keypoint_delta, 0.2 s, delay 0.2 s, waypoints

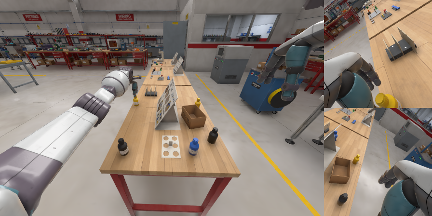R 361 126 332, 0 100 0, 30 0 95, 119, tips 21 -14 152, 30 130 154, 6 130 155. L -254 434 937, 0 100 0, 8 0 -100, 52, tips 21 -22 153, 30 -95 154, 6 -94 154. Base. Head 17 33. Camera 1416, 0 54 84, 100 0 0

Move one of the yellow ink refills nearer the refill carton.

R500499499499500501499500501 L501518502498500510500500492t500492500i500505499m500503499
